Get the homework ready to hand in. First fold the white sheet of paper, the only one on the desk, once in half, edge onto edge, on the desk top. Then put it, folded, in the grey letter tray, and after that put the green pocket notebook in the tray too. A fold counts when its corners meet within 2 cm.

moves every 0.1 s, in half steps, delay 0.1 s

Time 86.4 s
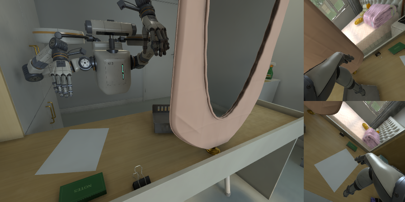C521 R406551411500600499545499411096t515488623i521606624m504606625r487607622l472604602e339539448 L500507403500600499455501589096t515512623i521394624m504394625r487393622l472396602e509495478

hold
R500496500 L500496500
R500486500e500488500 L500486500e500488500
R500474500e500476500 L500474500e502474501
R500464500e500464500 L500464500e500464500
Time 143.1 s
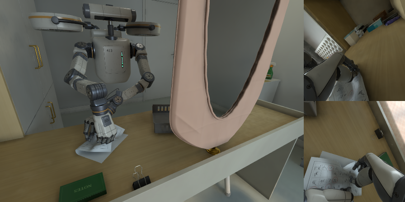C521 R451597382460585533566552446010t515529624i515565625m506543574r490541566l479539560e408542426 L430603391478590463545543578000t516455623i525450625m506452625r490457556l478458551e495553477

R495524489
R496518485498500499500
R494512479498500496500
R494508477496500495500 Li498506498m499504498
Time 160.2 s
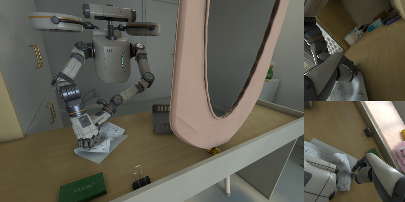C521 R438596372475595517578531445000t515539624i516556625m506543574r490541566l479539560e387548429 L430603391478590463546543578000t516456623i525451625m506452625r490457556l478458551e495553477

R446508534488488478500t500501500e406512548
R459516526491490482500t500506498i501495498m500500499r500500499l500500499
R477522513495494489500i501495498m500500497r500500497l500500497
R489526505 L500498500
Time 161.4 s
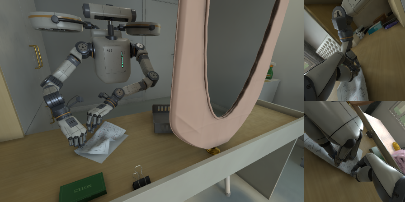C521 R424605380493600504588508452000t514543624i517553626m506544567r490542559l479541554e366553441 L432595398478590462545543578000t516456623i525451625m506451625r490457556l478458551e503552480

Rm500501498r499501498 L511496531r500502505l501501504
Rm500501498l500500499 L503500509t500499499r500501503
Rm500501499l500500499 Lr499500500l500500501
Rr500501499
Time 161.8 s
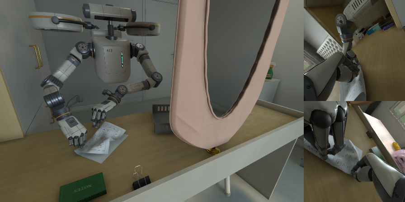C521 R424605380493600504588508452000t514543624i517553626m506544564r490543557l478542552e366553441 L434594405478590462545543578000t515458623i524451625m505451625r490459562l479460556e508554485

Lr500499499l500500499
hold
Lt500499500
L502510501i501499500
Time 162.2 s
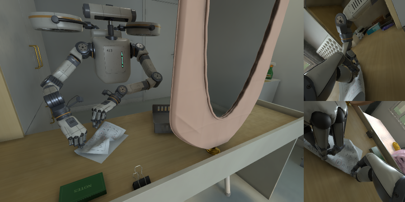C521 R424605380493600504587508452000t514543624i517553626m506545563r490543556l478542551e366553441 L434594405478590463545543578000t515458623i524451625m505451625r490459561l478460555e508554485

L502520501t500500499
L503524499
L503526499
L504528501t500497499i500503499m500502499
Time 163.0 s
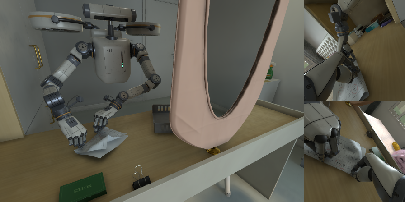C521 R424605380493600504587508452000t514543624i517553626m506545563r490543556l478542551e366553441 L435603404478590463545543578000t514457623i524454624m506451625r490458559l478459554e505558487

R503514499 L501520498t502491497l500499498
L500512500i498505498m500505497
R499510502t502513495 Lr499499499
hold
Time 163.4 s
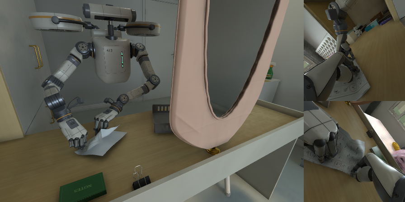C521 R424606379493600503587507452000t514542625i517552625m506545563r490543556l478542551e367554441 L435607404478590462545544578000t514456623i524453625m506451625r490457557l478458551e504559488

hold
hold
hold
R499502502 L498500499
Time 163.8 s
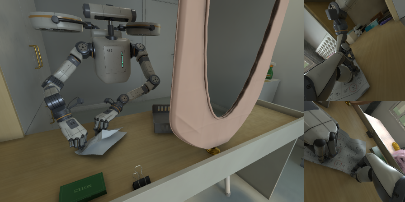C521 R424607379493600503587507452000t514542625i517551625m506545563r490543556l478542551e367554441 L435607404478590462545544578000t514456623i524453625m506451625r489457556l478458551e504559488

R498494503 L498492499
R496484502 L497480501
R495470504t502512496 L498470503
R487454508t502505498i501496498m500500502r500499502l500499501 L502460516
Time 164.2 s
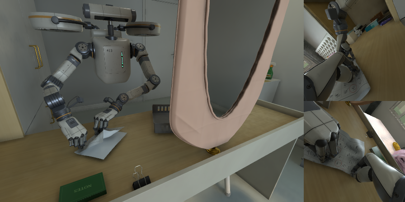C521 R424606380493600504588508452000t514543624i517552625m506545563r490543556l478542551e366553441 L435606404478590463546543578000t515457623i524453625m506451625r489457556l478458551e504559488

R481444514t501491500i499508500m500499507r500499503l500499503 L507450529
R477438521t501482500i498516500m500499506r500498508l501497506 L511440541e543482514
R476440522t500482500i498516500m500499508r500499505l501498507 L514438548e545478515
R484462513t500488500 L515438550e543478519
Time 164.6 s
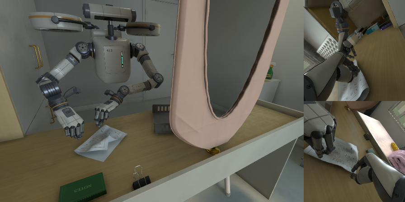C521 R420593383493600503588508452001t515535624i516559625m506544569r490542560l478540554e360549442 L436594410478590462545543578000t515457623i524453625m506451625r489457556l478458551e511556490

R495486504r500500502 L512442547i498502499m500504498e537480517
L508464527
Rm500500501r500500502 Lt501499500i499499500m500500499r500500499
R500502500 L500500500t500499500i500499500m499500499r500501501l501501501
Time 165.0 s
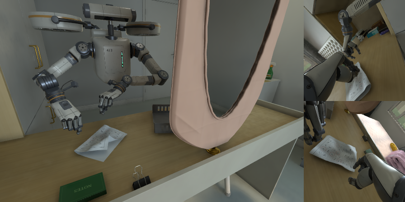C521 R418588384493600504587508452018t515524624i515570625m506543574r490541564l478539559e357546442 L439583420478590462545543578000t515457623i524452625m507451625r489457556l478458551e518552493

Rr500499501 Lr500501503l501501502
R502500501501502498500t500501500r500499501 L503498502t500499499i501499500r500501503l501501503
R508502506497506493500t501505499i501495499m500500499r500499500 L520488506501496498500r500501502
R519504510493512488500t500501500i500500501m499500500r500500501 L541474510503492499500i501498500r500501501
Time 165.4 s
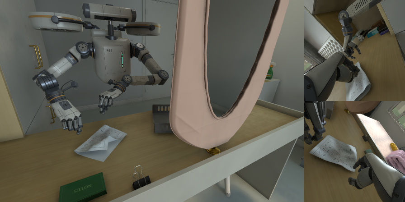C521 R418588384493600504587508452018t515524624i515570625m506543574r490540566l478539559e357547442 L439582420478590463545543578000t514457623i524452625m506450625r490458559l478459553e519552493

R531506518488518485500t500504499i500497499m500500499r500500499 L560460518506488499500m500501500r500500501
R538506523486522481500t500498500i500501500m500500501r500500501 L576454524507484497500m499500500r500500501
R541506525486524478500 L582450525508482496500t500499500m499500500
R542508523483526479500t500498501 L584448525508484496500m500500499
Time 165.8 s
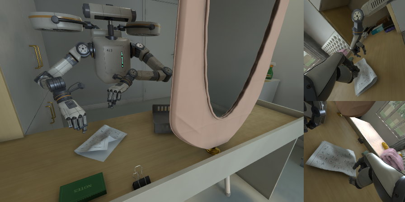C521 R425589388505600496581494441013t515527624i515567625m506543574r490540565l478539559e354550448 L452574424483592464539540583000t514458623i524452625m505450625r490458560l479460554e527546498

R544508524482526481500 L583448524508484496500m501500500e549442538
R543506526480524480500i499500500 L584448525508482498500e546438543
R543508526479524481500 L584448525508482498500
R544508524479524484500 L584448525509484497500
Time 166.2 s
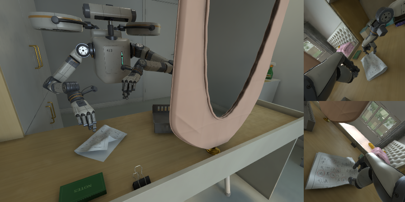C521 R435591393518596481565473429016t515525625i515569625m506543575r490540566l478539559e357560460 L471563429489594467528535590000t514458623i524452625m506450625r490459560l479460554e538534508

R545508523479526484500 L585448523508484498500t500500499
R542510523478524486500 L583448524508482498500i501497500
R533522519481520490500 L583448524508482498500
R524536514486516493500t500498500i500502500 L583450524508484498500
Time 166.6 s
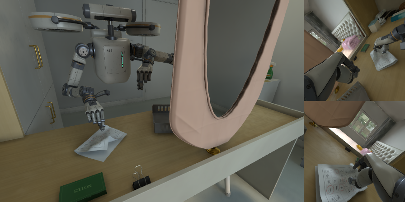C521 R445592397525589462547454424016t515525625i515569625m506543575r490540566l478539559e371573478 L490551435495596472516529594000t514458622i524452625m506450625r490459560l479460554e544523520

R514538507491508496500e533508541 L585450523508484498500
R506534502494502498500e505500511 L578452523508484498500
R501532498496500499500e496498499 L546470514
R498528499497500498500e496498499
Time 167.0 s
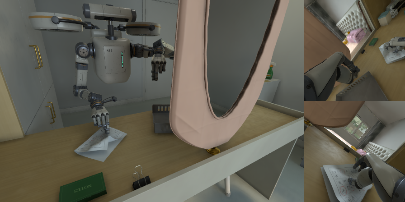C521 R448600399525585453539447425019t515523625i515571625m506543575r490540566l478539559e379576488 L508540441499597477504523597000t514459622i524452625m506450625r490459560l479460554e545515532

R500518500e497500501 L501500498500498500500
hold
Lt499499500
hold
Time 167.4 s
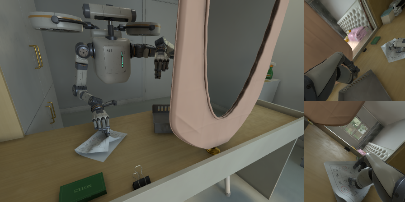C521 R448604399526584452539445426018t515524624i515571625m506543575r490540566l478539559e378576488 L510539441499597478502522597000t514459622i524452625m506450625r490459560l479460554e545514533

hold
hold
R502500494505500503500t500495500i500503500
R504500491512500508500t500492500i500506500
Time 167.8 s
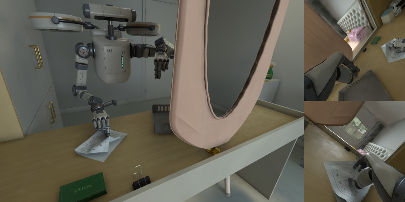C521 R448604399526584452539445426018t515524624i515571625m506543575r490540566l478539559e378576488 L510539441499597478503522597000t514458623i524452625m506450625r490459560l479460554e545514533

R505500489515500510500t500491500
R504500491516500508500t500490500i500505500
R504502491514500507500t500489500i500504500
R506502492514500507500t500488499i500505500
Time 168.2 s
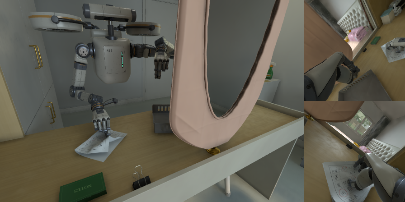C521 R449604397521590461542456421027t515518624i515577625m506543575r490540566l478539559e377576480 L510539441499597478503522597000t514458623i524452625m506450625r490459560l479460554e545514533

R504504491514500507500t500488499i500504500
R504504491514500507500t500487499i500505500
R506504492514500507500t500488500i500505500
R506506492513498509500t500487500i500506500
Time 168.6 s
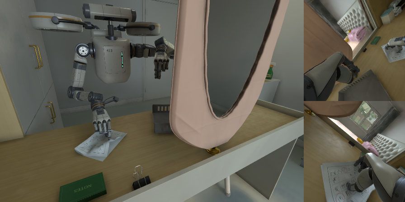C521 R450604395516594471544467416039t515508623i515582625m506543575r490540566l478539559e379575472 L510539441499597478503522597000t514458623i524452625m506450625r490459560l479460554e545514533

R504508491515500510500i500505500
R504508491516500508500t500489499i500507500
R506508492514500507500t500491499i500507500
R504508491514500507500t500492499i500506500
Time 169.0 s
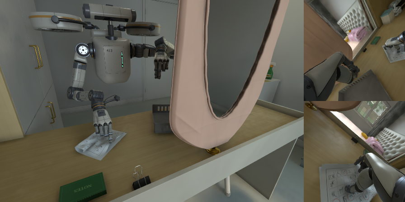C521 R451605394510598482546480413052t515499624i515589625m506543575r490540566l478539559e382574465 L510539441499597478503522597000t514458623i524452625m506450625r490459560l479460554e545514533

R504508493513500506500i500502500
R504504493510500507500i500502500
R504504493508500506500t500499500
R504502493509500504500t500502501
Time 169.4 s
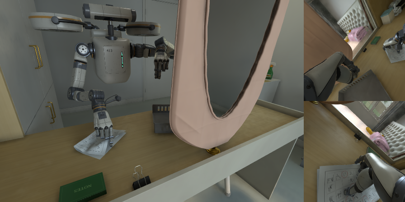C521 R451606392504600492547491412063t515491623i515594625m506543575r490540566l478539559e386573460 L510539441499597478503522597000t514458623i524452625m506450625r490459560l479460554e545514533

R502502494508500503500t500505501
R501502496505500503500t500506501
R501502498503500502500
R500500500t500503501
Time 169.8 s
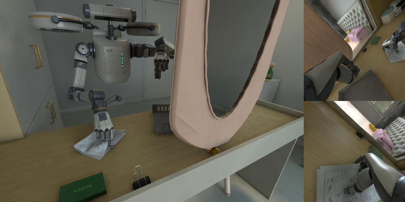C521 R452607391501600498547498412059t515495624i515596625m506543575r490540566l478539559e389572457 L510539441499597478503522597000t514458623i524452625m506450625r490459560l479460554e545514533

hold
hold
hold
R500494500
R500488500
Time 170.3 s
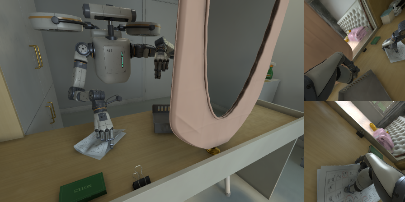C521 R452607392501600499547498412057t515497625i515596625m506543575r490540566l478539559e389572457 L510539441499597478503522597000t514458623i524452625m506450625r490459560l479460554e545514533

R500480500
R499474502
R495466511
R488458521
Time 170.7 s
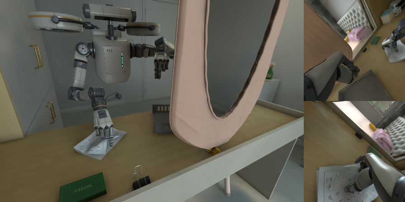C521 R452603392501600499547498412057t515498625i515596625m506543575r490540566l478539559e389571456 L510539441499597478503522597000t514458623i524452625m506450625r490459560l479460554e545514533

R484458528e481496499
R486460529
R491474518
hold
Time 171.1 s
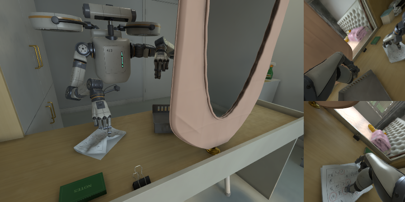C521 R449593397501600498547498412057t515498625i515596625m506543575r490540566l478539559e385571456 L510539441499597478503522597000t514458623i524452625m506450625r490459560l479460554e545514533

R499500502
hold
hold
Rt500499500i501502500m500500504
Rt500496499i504505500m499504521
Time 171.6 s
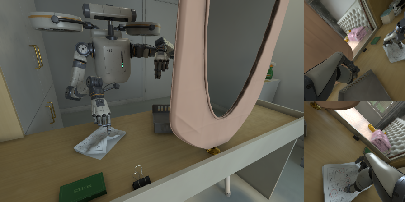C521 R448592398501600499547498412057t515498625i515596625m506543575r490540566l478539559e385571456 L510539441499597478503522597000t514458623i524452625m506450625r490459560l479460554e545514533

Rt500492499i507508500m498525542
Rt500491499i507507499m500549543 Li500498500
Ri505505499m501557526
Rm502536507
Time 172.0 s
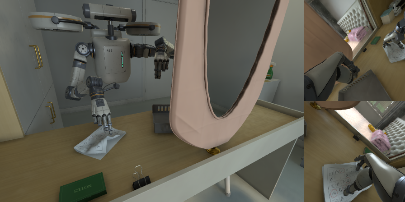C521 R448592398501600499547498412080t515490624i522604625m504567618r490540566l478539559e385571456 L510539441499597478503522597000t514458623i524452625m506450625r490459560l479460554e545514533

Rm501518500
hold
hold
R491496499509498501500
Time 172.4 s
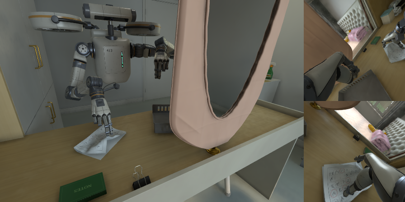C521 R448592398501600499547498412096t515488623i524606624m506606625r490540566l478539559e385571456 L510539441499597478503522597000t514458623i523452625m506450625r490459560l479460554e545514533

R481494497518494502500
R468492493524492504500
R463492495528492504500 Lt500500499
R472500496525494502500
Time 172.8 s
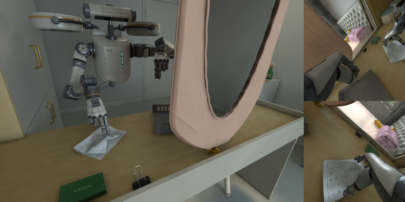C521 R443591398499599513551512415096t515488623i524606624m506606625r490540566l478539559e384569452 L510539441499597478503522597000t514458623i523452625m506450625r490459560l479460554e545514533

R485512497518496502500
R498522496507496504500
R508526496501498506500 Lt500499500
R512526496498500506500
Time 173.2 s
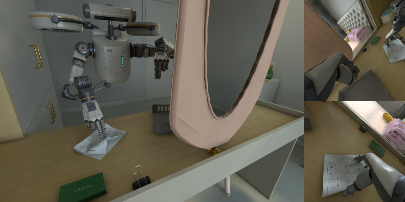C521 R440593398496597523553522418096t515488623i524606624m506606625r490540566l478539559e384567449 L510539441499597478503522597000t513459622i523453625m506450625r490459560l479460554e545514533

R513524494498498506500
R513522494498498506500
R512520493497498508500
R512520496496498507500
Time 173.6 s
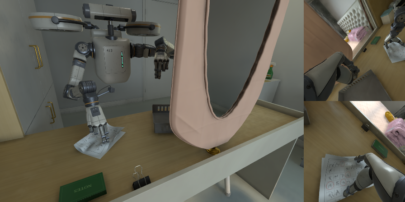C521 R443599396491597522553524418096t515488623i524606624m506606625r490540566l478539559e387567448 L510539441499597478503522597000t513459622i523453625m506450625r490459560l479460554e545514533

R512520496497498505500 Lm500501500
R509518497
R505514496499500502500
R503510499 Lm500501499
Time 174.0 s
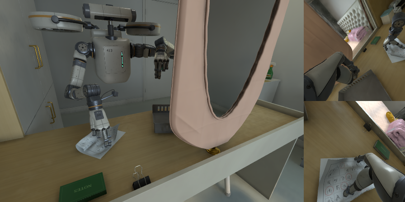C521 R445603395487597521553524419096t515488623i524606624m506606625r490540566l478539559e389567448 L510539441499597478503522597000t513459622i523453625m506450625r490459560l479460554e545514533

hold
Rm500502500
Rm500503500
R498504503m500504500
R498498503
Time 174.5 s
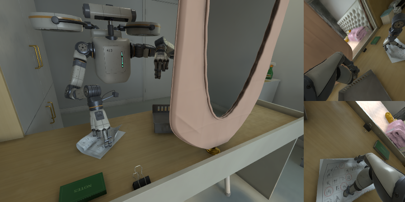C521 R446603395487597519553523418096t515488623i524606624m506604625r490540566l478539559e390567448 L510539441499597478503522597000t513459622i523453625m506450625r490459560l479460554e545514533

R496492502m501504500
R496482499
R494472501m501500500
R491462503m500498500
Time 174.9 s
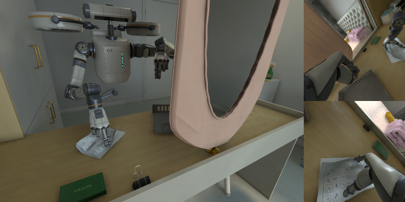C521 R445601395487597520553524418096t515488623i524606624m507608625r490540566l478539559e389567448 L510539441499597478503522597000t513459622i523453625m506450625r490459560l479460554e545514533

R485450504
R481440507
R480440508
R487462506
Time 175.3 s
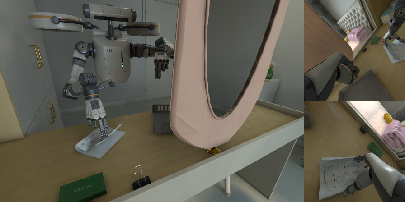C521 R441589397487597520553524418096t515488623i524606624m507607625r490540566l478539559e388565446 L510539441499597478503522597000t513459622i523453625m506450625r490459560l479460554e545514533

hold
hold
R500500500
hold
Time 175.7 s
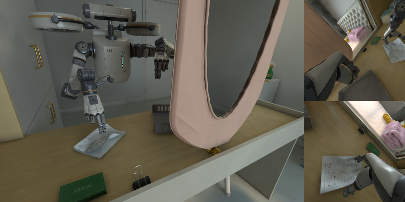C521 R440586397487597520553524418096t515488623i524606624m507607625r490540566l478539559e387564444 L510539441499597478503522597000t513459622i523453625m506450625r490459560l479460554e545514533

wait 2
Lm500502499
hold
R498502496500498500500t500510501i500489501m500489500 L493508496500502500500t500501500i502493502m500499500l500500501
R494502491497490498500t500512501i500488501m500488500 L478522483503506499500t500511502i504485503m501488502r500500502l500500502
R490504486493482496500t500514501i500487500m500488500 L461540469503510499500t500524502i502473502m501480501
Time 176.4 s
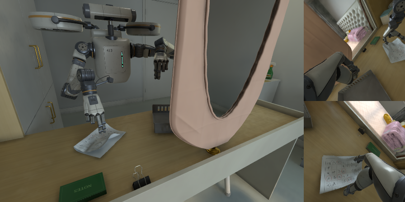C521 R440586397487597520554524419091t515493624i524599626m507600625r490540566l478539559e387564444 L508540441499598478504522597000t514460622i524451625m506449625r490459560l478460555e545514533

R487506480493476493500t500511500i500488500m500488500 L444556458503514499500t500526501i501471500m500479500r500500502l500500502
R484508477491472492500t500511500i500487500m500488500 L434566451503516499500i500480499m500481499r500500502
R484508477489470491500t500510500i500494500m500489500 L431568449503516499500i499490498r500500502l500500502
R482508476491470489500t500505500i500495500m500495500 L431568449503516499500t501502500r500500502e477534422
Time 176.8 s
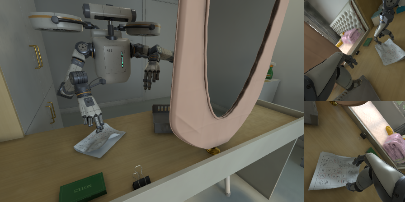C521 R437587393488599513567517428064t515507624i524585625m507587625r490540566l478539559e382563445 L498551432498598481513519597046t513485624i526423627m506427626r490459563l478460557e544521519

R483506475492472490500t500504500i500497500m500496500 L433566449503518499500
R483508475492472490500t500501500i500498500m500499500r500500499 L432564447503518499500t501499500i499500500r500501501l501501501
R484510477493470488500t500506500i500496500m500496500r500500498l500501499 L429564448506516499500r500501501
R482514476493472488500t500501500i500499500m500499500r500500499l500500501 L429560448504516498500i499501500
